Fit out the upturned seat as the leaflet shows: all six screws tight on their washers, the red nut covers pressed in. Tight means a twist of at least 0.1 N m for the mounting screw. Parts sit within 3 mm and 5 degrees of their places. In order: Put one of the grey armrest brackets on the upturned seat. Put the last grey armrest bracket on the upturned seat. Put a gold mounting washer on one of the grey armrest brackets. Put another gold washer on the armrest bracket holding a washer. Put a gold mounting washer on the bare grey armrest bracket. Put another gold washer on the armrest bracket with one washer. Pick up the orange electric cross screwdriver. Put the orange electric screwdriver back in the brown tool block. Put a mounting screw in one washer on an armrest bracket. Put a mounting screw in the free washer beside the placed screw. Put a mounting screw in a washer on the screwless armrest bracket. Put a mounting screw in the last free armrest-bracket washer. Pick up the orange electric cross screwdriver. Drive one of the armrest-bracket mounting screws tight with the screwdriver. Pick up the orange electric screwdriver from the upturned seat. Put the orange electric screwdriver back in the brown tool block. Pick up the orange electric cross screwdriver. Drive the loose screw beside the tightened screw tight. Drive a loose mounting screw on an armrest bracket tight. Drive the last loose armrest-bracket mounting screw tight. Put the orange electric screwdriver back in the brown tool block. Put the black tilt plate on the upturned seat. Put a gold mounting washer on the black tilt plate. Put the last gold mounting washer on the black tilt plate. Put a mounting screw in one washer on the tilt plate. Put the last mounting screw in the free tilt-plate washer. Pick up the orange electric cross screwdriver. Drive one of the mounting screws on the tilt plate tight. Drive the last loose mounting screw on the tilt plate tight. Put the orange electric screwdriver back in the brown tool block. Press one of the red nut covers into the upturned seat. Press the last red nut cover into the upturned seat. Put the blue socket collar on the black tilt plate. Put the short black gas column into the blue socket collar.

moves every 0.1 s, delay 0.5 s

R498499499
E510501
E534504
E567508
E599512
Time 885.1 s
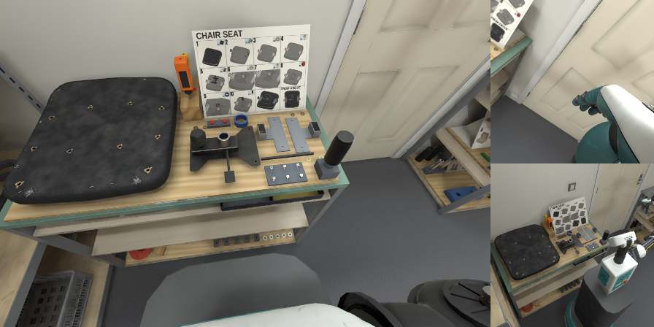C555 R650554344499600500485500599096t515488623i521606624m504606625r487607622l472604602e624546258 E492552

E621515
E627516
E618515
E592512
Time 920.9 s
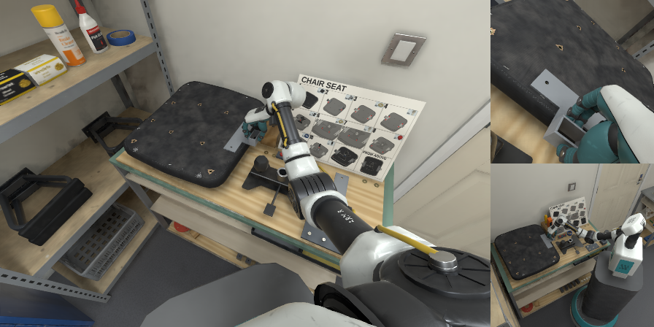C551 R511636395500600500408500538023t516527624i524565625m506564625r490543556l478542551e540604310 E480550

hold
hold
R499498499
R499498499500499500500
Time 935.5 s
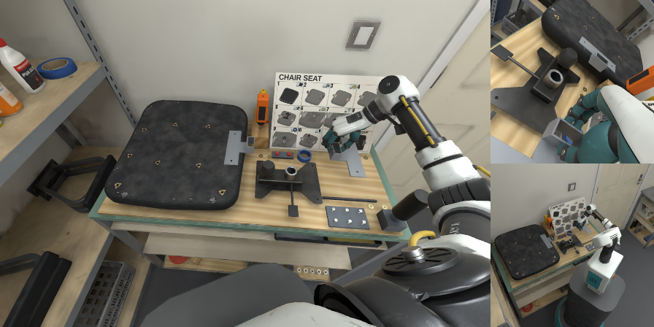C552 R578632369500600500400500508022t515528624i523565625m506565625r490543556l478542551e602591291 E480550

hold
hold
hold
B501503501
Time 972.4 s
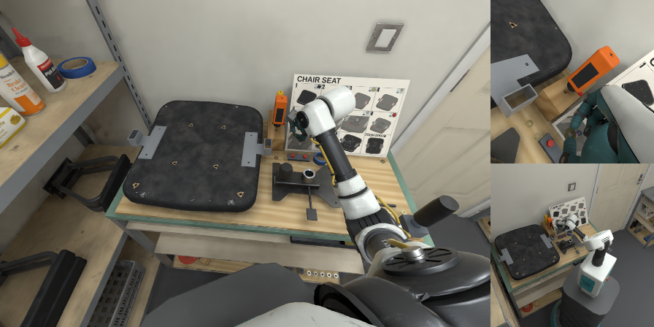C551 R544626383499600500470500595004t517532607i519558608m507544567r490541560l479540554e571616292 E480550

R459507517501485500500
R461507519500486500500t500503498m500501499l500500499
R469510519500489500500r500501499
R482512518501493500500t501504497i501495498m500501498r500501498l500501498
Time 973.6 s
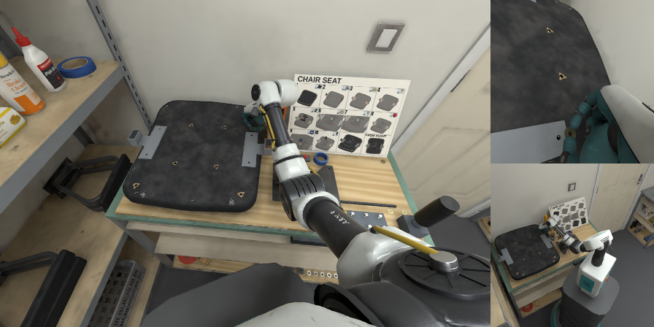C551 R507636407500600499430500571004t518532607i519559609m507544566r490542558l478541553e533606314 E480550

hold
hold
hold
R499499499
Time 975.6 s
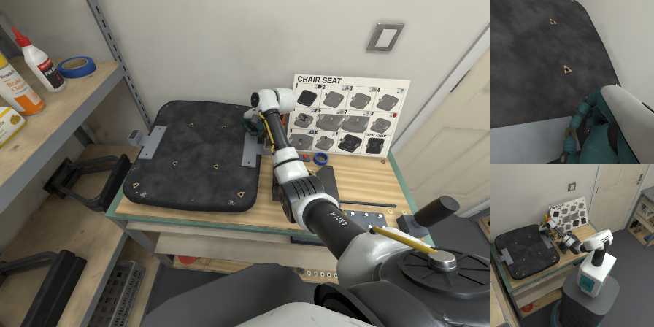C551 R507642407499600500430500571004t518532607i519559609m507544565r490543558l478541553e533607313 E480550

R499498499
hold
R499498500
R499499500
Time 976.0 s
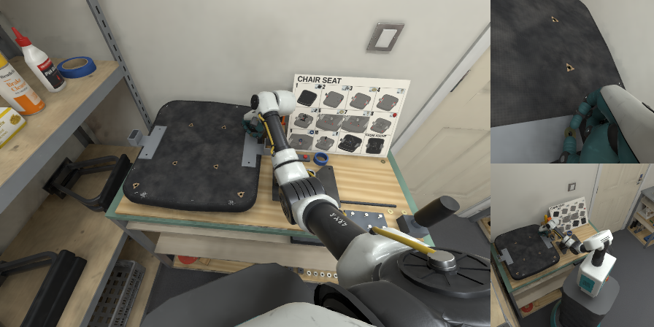C551 R507644407499600500430500571004t518532607i519559609m507544565r490543558l478541553e533608313 E480550

hold
hold
hold
R500499498
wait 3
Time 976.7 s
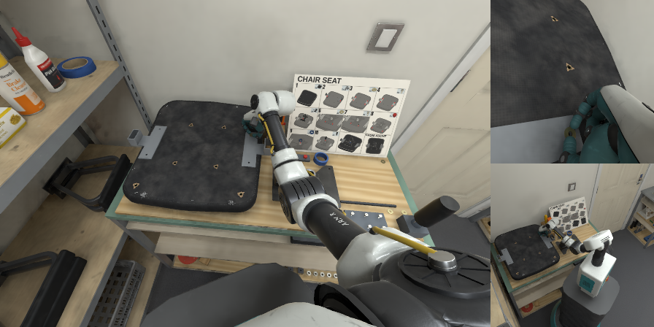C551 R507644408499600500430500571004t518532607i519559609m507544565r490543558l478541553e533607313 E480550

hold
R499499499
R499500499
hold
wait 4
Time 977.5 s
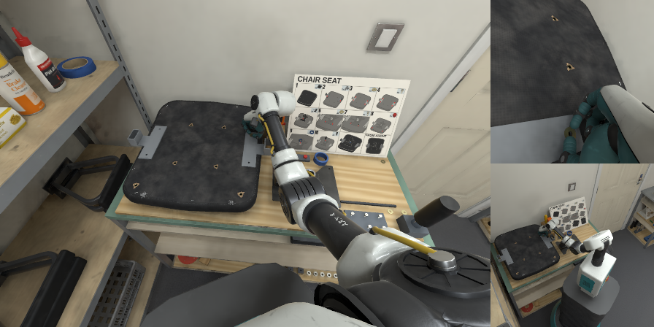C551 R507645407499600500430500571004t518532607i519559609m507544565r490543558l478541553e533607313 E480550

hold
hold
hold
R499499499
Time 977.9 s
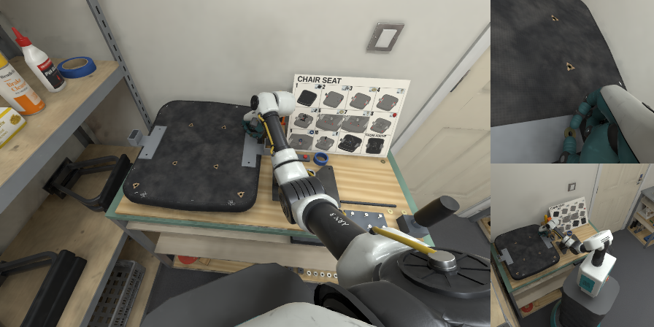C551 R507645408499600500430500571004t518532607i519559609m507544565r490543558l478541553e533607313 E480550

hold
R500499500
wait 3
Rt500501499i500497498
Rt501500500i500499500
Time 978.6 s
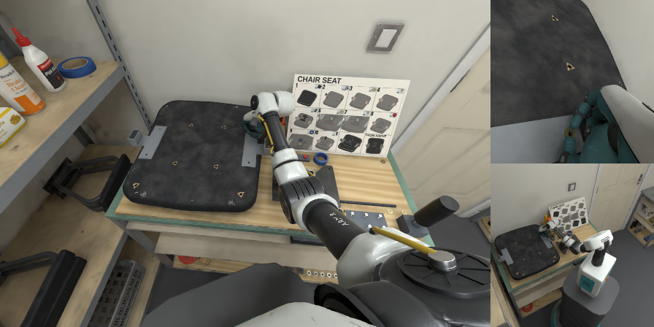C551 R507645408499600500430500571004t518532607i519559608m507544565r490543558l478541553e533607313 E480550

Rt500498500i500502500
Rt500495501i500505500
Rt499493499i499511500m500500502r500500502l500500501
Rt499492500i498511500m500499505l500500503
Rt499493500i498509499m500500506r500497504l501498505
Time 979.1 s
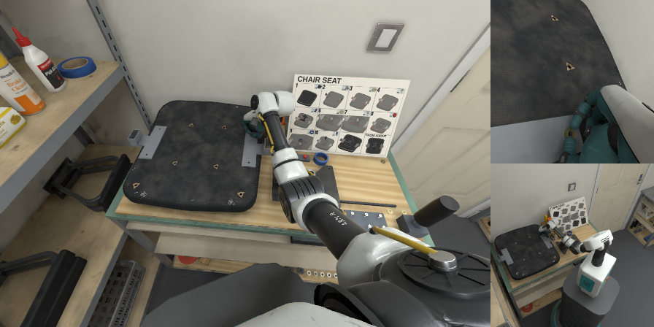C551 R507645408499600500430500571004t518532607i519559608m507544565r490543558l478541553e533607313 E480550

Rt499500500m500500506r500498504
Rt500501500i499501500m499500505r500498506l501499504
Rt500504499i500496500m500500502r500500503l500500501
Rt500504498i501494499m500500497r500501498l500501498
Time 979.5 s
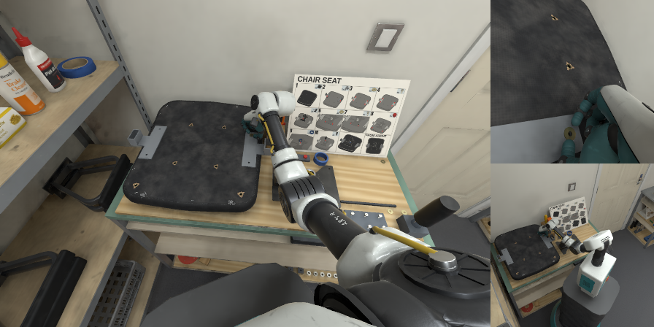C551 R507645408499600500430500571013t518527607i518566608m507544566r490543559l478541553e533607313 E480550

Rt500503499m500500497r500500497
Rm500500497r500500497
Rt500501500i500498500m500500497r500500497l500500498
Rt500498501i499502501m500500504r500500504l500499503
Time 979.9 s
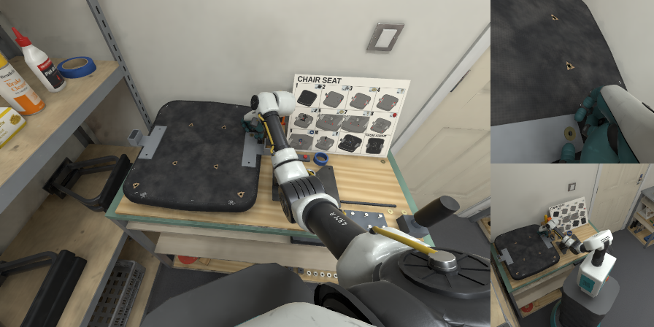C551 R507645408499600500430500571018t517524607i517572607m506544573r490540564l479539559e533607313 E480550

hold
Rl501499503
R499497498l500500501
R499495498i500500501l500500501
R499492499
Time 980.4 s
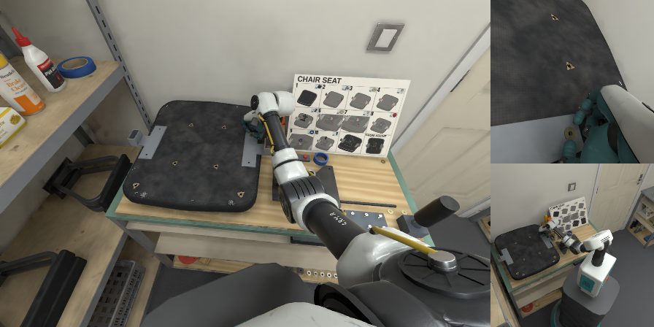C551 R507645408499600500430500571011t517528605i518566606m506544569r490540561l479540555e533607313 E480550

R499488499
R499484500
R500483499
R500484499
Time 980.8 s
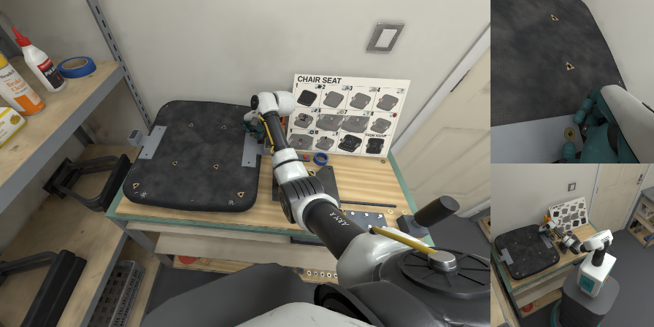C551 R507645408499600500430500571015t517526606i517568607m506544574r490540566l479539559e533607313 E480550

R499489498
R499494498
hold
hold
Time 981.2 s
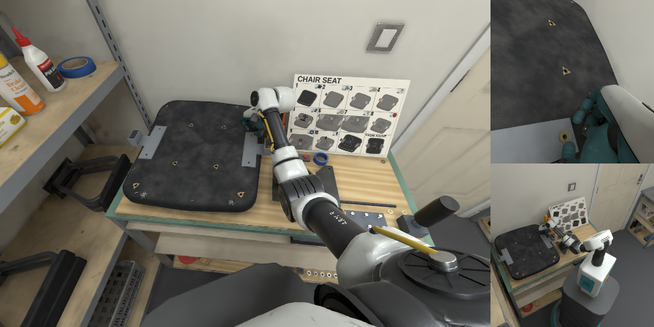C551 R507640408499600500430500571015t517526606i517568608m506544574r490540566l479539560e533606314 E480550

R500490496500501500500
R501481492500504500500
R506473487500508500500
R512472484500512500500
R520476482500515500500
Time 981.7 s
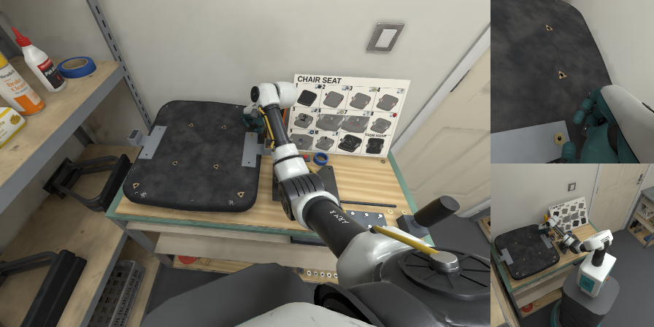C551 R507637408499600500430500571015t517526606i517568608m506544574r490540566l479539560e533606314 E480550

R525483482500517500500
R529490482500518500500
R530493483500518500500
R530495484499518500500
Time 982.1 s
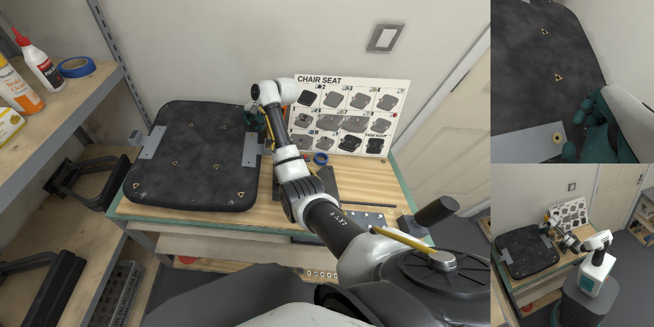C551 R508631405499600500434500575015t517526606i517568608m506544574r490540566l479539560e533607313 E480550

R530495485499518499500
R530494485500518499500
R529493484500517500500
R526493486500516500500
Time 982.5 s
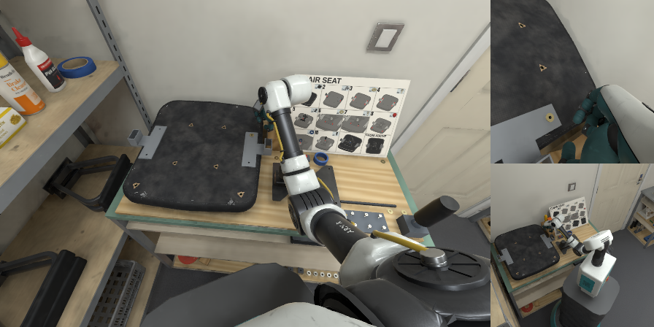C551 R518624398499600501453499588015t517526606i517568608m506544574r490540566l479539560e540613307 E480550

R522495488500514500500
R516496491500510499500
R511496492499507499500
R505497495499504500500
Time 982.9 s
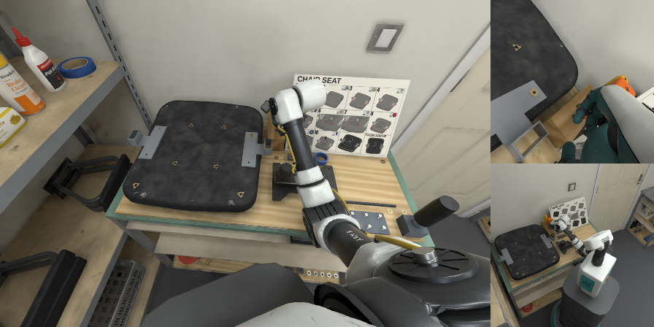C551 R531623392499600500477499597015t517526606i517568608m506544574r490540566l479539560e548617302 E480550

hold
hold
hold
B499498500
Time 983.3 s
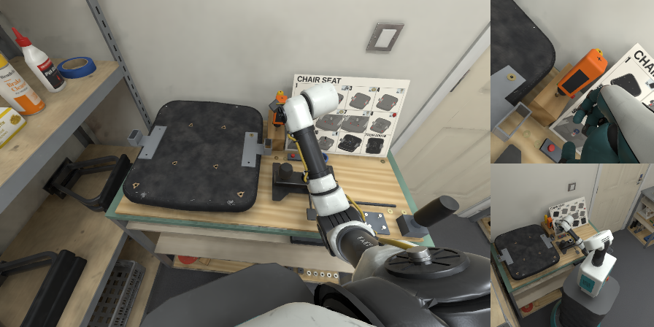C551 R540621388499600501497499600015t517526606i517568608m506544574r490540566l479539560e556618298 E480550

B497490499
B493480498
B490472497
B488468496
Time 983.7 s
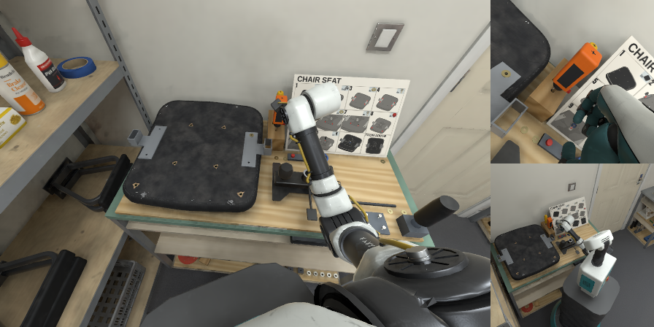C551 R542621386499600500500500600015t517526606i517568608m506544574r490540566l479539560e557618298 E480550

B488468496
B490472497
B493480498
B497491499
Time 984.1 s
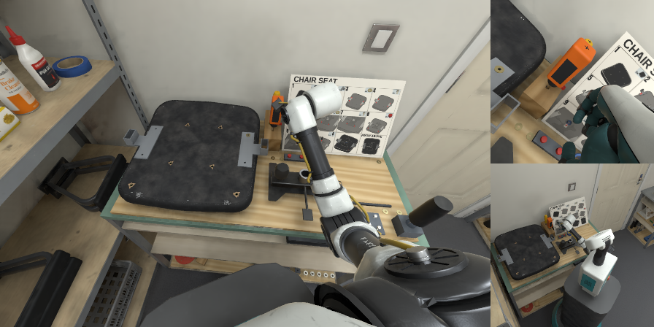C551 R546622383500600500500500600015t517526606i517568608m506544574r490540566l479539560e562619294 E480550

hold
hold
hold
hold
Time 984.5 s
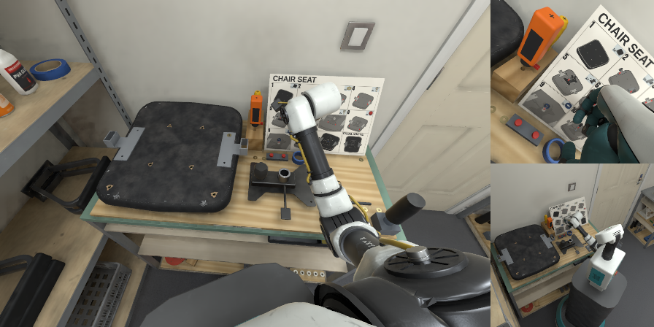C552 R544623382499600500498500600015t517526606i517568608m506544574r490540566l479539560e558620294 E480550

hold
hold
hold
hold
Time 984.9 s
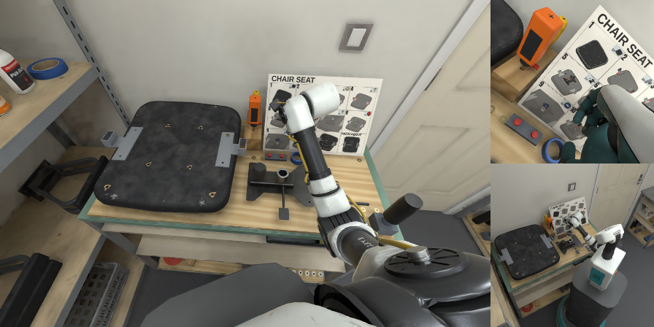C552 R542623381500600500498500600015t517526606i517568608m506544574r490540566l479539560e559620294 E480550

R506499498500503500500
R515500498500507500500
R524500497500511500500
R530500496500514500500
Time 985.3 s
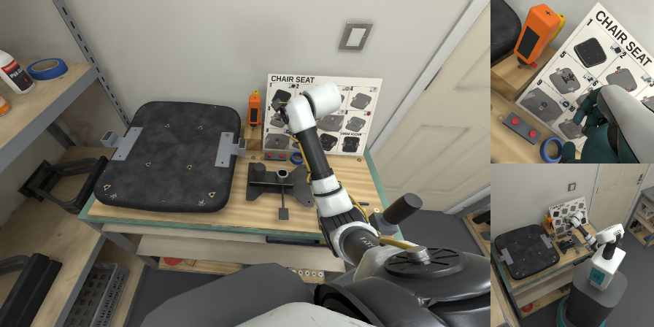C552 R543623382499600500498500600015t517526606i517568608m506544574r490540566l479539560e560620294 E480550

R535501495500516500500
R537501495500517500500
R539501495501517499500
R538501495501517499500
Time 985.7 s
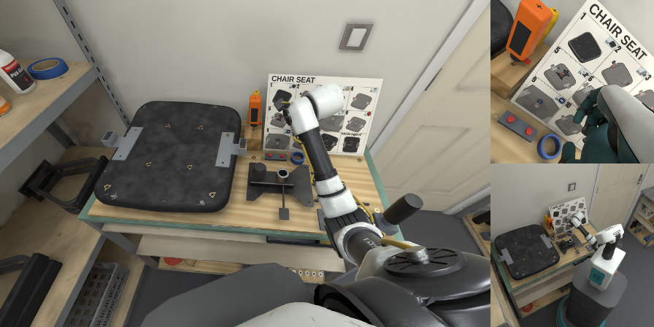C552 R547624381499600500505500600015t517526606i517568608m506544574r490540566l479539560e563620293 E480550

R537501495500517500500
R537501495500517500500
R538501495500517499500
R538501495500517499500
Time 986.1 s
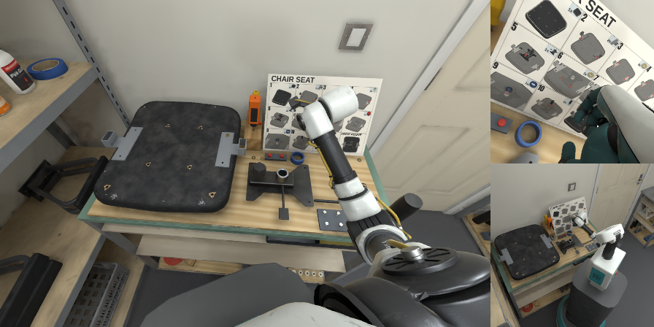C552 R562625380499600500527500596015t517526606i517568608m506544574r490540566l479539560e574617290 E480550

R537501496500517500500
R536501496500517500500
R535505498500517500500
R534508500500518499500
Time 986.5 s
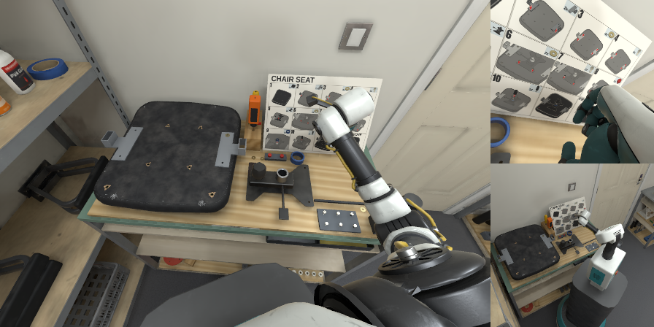C552 R578626378499600501549500587015t517526606i517568608m506544574r490540566l479539560e587611287 E480550

R531511502500517499500
R529514503500517499500
R527517506501517499500
R525519508501517499500
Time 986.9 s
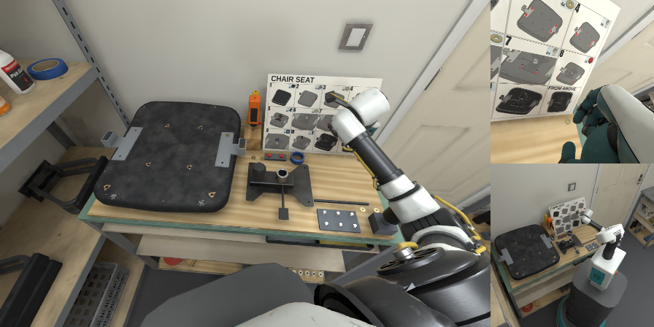C552 R593627377499600501569500573015t517526606i517568608m506544574r490540566l479539560e597604285 E480550

R522523510500517499500
R519527512500517499500
R517532513501516498500
R515535512501514498500
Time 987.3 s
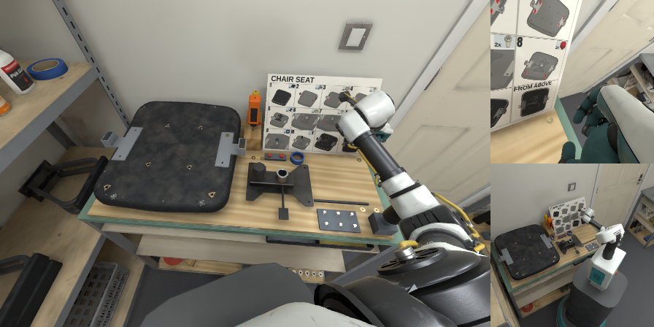C552 R606633378500600501584499554015t517526606i517568608m506544574r490540566l479539560e597603286 E480550

R510534508500509499500
R506530504500505499500
R503523501
R501517500
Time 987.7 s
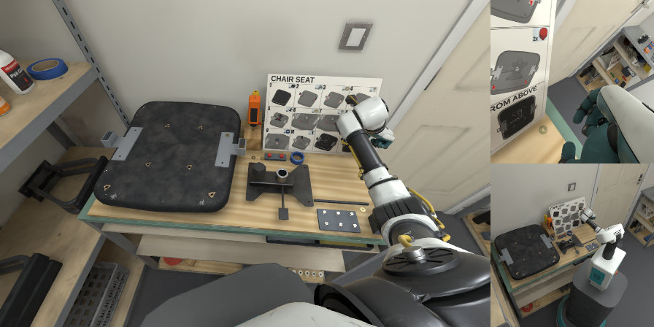C552 R615644383501600501595499532015t517526606i517568608m506544574r490540566l479539560e586607293 E480550

R500508500
R499502499
hold
hold
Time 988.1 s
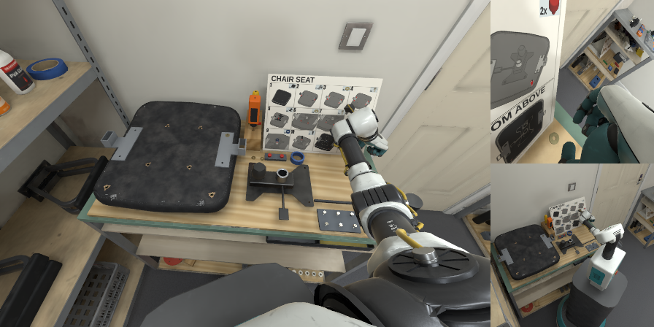C552 R620658386502600500598498520015t517526606i517568608m506544574r490540566l479539560e576607301 E480550

hold
hold
hold
R500497498
hold
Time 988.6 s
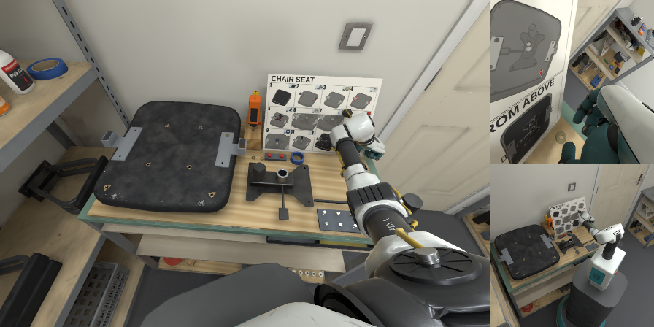C552 R620661387502600501598497520015t517526606i517568608m506544574r490540566l479539560e573607303 E480550

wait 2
R499500499
R499503499
R499506498
R500507498
R500507498
R500506498
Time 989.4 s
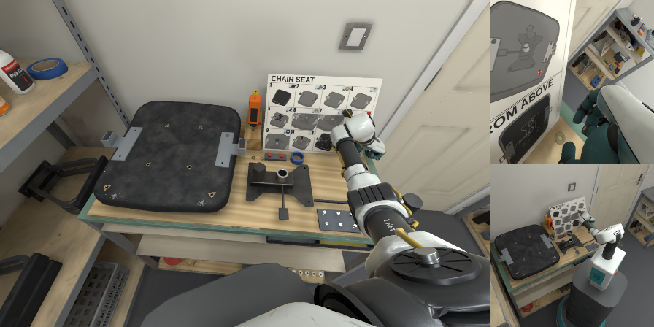C552 R620661386502600501598497520015t517526606i517568608m506544574r490540566l479539560e574607303 E480550

R500505498
R499503499
R499500499
hold
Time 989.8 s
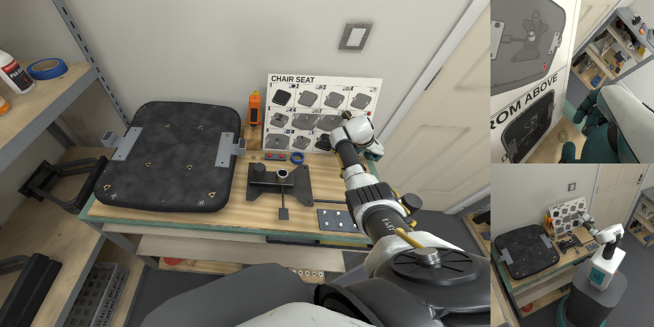C552 R620664386502600501598497520015t517526606i517568608m506544574r490540566l479539560e572607303 E480550

hold
hold
R499498498
R499499498
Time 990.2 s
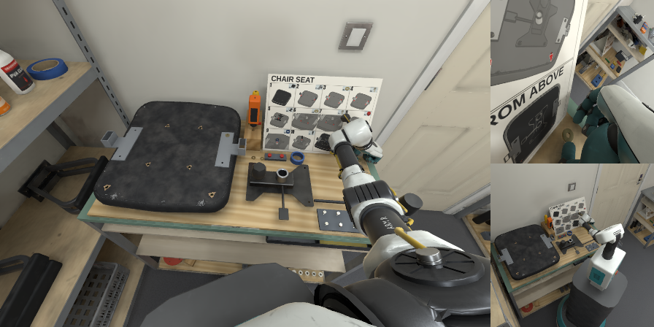C552 R621667387502600501598498520015t517526606i517568608m506544574r490540566l479539560e571607304 E480550

R499500498
hold
R499499499
R499499499
hold
R499499498
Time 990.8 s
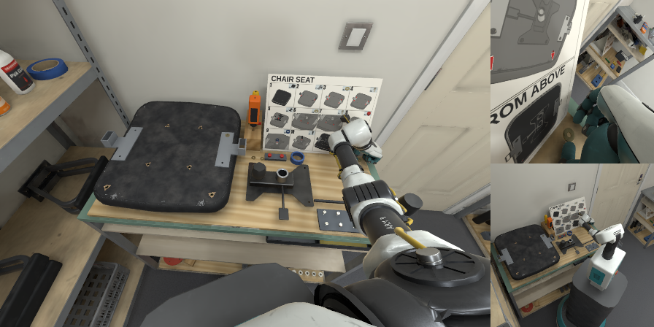C552 R621667386502600501598497520015t517526606i517568608m506544574r490540566l479539560e571607304 E480550

Ri500501500
hold
Rt500499500i500501500
hold
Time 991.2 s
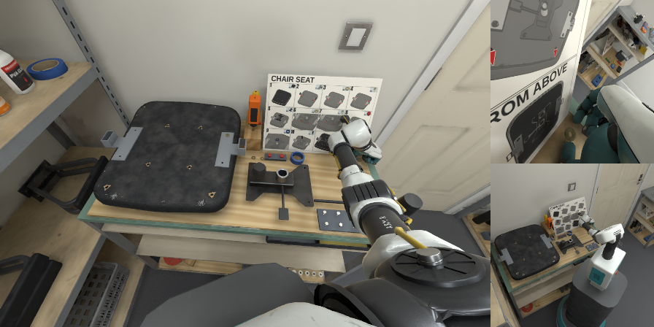C552 R621668387502600501598497520015t517526606i517568608m506544574r490540566l479539560e571607304 E480550

hold
Rt500504500i500495500
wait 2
R500499499t501503500i501495500
Ri501495500
Rt500498500
Rt500496500i500495500
Ri500496501
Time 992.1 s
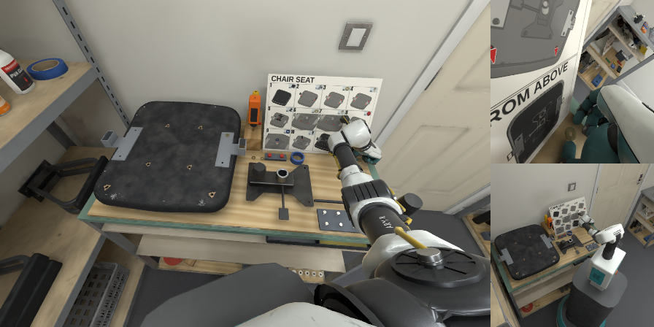C552 R621668387502600501598497520012t517528606i517565608m506544574r490540566l479539560e571607305 E480550

Ri500496501
R498499498i501495501
Ri501495500
Ri501495500
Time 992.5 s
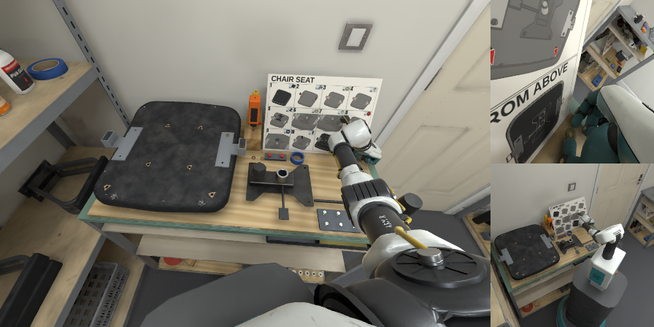C552 R621669387502600501598497520007t518530606i518560607m506544574r490540566l479539560e570606305 E480550

Rt500502500i500499499m500500499l500500499
Rt500505499i500497498m500500497r500500497l501500497
hold
Rm500500497r500500497
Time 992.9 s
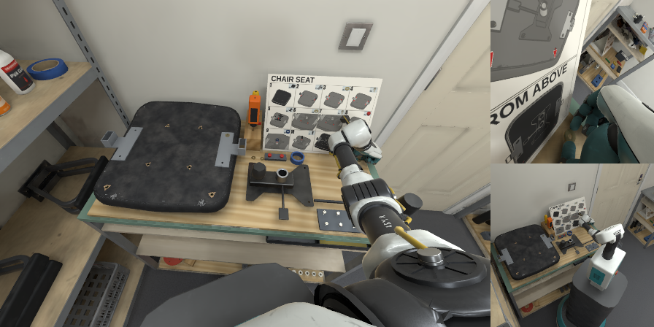C552 R621668387503600501598497520008t517526606i519556608m506544574r490540566l479539560e570606305 E480550

R499498498m500500497r500500497l500500498
R500496498m500500497l500500498
R500493498
R499489498m500500497r500500497l500501498
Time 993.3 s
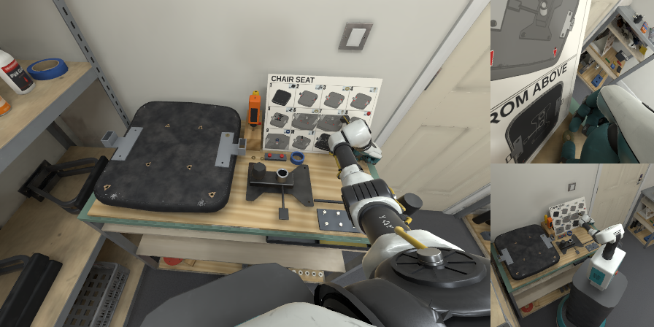C552 R621668387503600501598497520007t517527606i519555608m506544573r490540565l479539559e570607305 E480550

R498487498
R499487497
R500488498m500500497r500501498l500501498
R500488499
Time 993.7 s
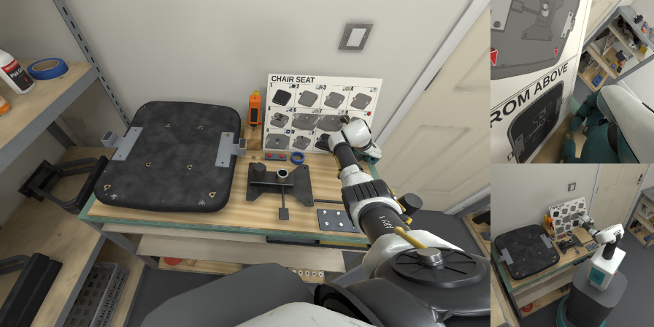C552 R621668387502600501598498520006t518529607i519556609m507544569r490540561l479539556e571607305 E480550

hold
Rr500502499
hold
hold
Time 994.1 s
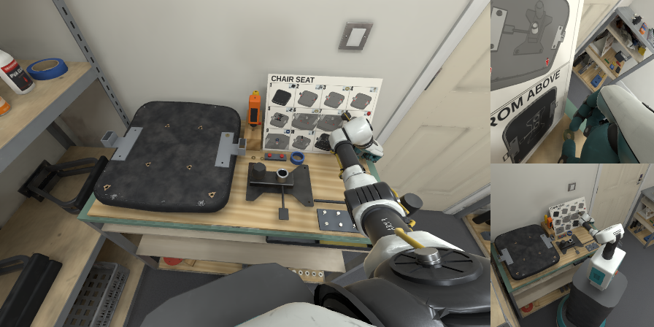C552 R620664386503600501598497520006t518529607i518556609m507544567r490540559l479540554e572607303 E480550

R497489496500497500500
R495480492500494501500
R492472488500490501500
R488468486500487501500
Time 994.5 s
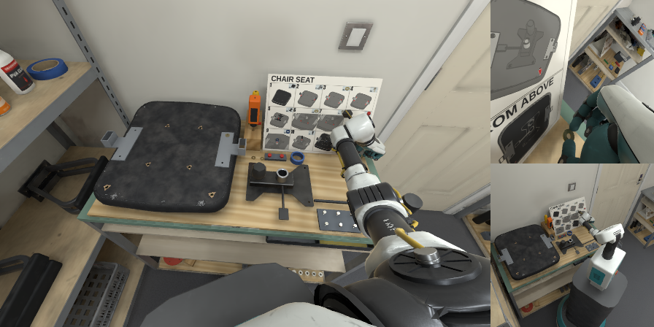C552 R621662386502600501598497520006t518529607i518556609m507544564r490542557l478541552e573607303 E480550

R482470488500485501500
R479475491500484501500
R476481493499483501500
R475483494499483501500
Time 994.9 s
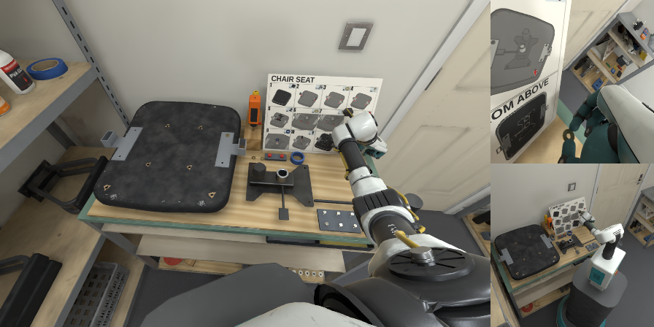C552 R619658385502600501597498525006t518529607i518556609m507544564r490543557l478541552e577608299 E480550

R475486495500483501500
R476488495500484500500
R476489495500484500500
R475489496499484500500
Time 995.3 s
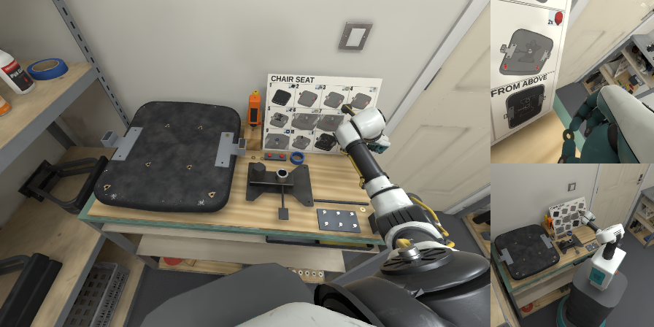C552 R612647381501600502589498545006t518529607i518556609m507544564r490543557l478541552e588609289 E480550

R475489496500483500500
R475489497500483501500
R476489497500483501500
R476489497500483500500
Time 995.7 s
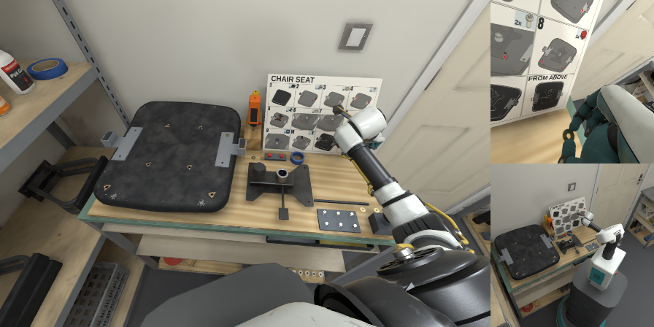C552 R603642379501600501576499565006t518529607i518556609m507544564r490543557l478541552e594608283 E480550

R475490496500484500500
R475490495500484500500
R474489496500483500500
R475489497500483500500
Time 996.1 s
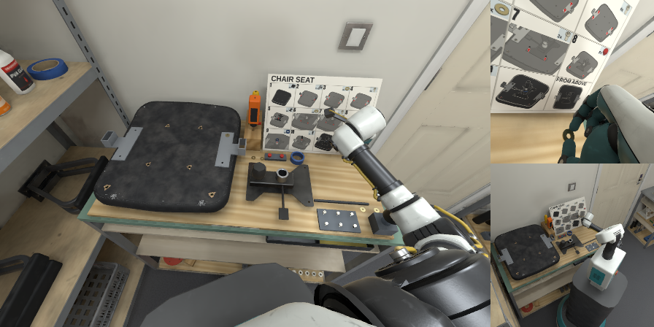C552 R593638378500600501559499581006t518529607i518556609m507544564r490543557l478541552e598606280 E480550

R475489497500484501500t498502498
R475489497500484501500
R475489497499483500500
R475488497500483500500t499501499m500500501r500500501l500500501
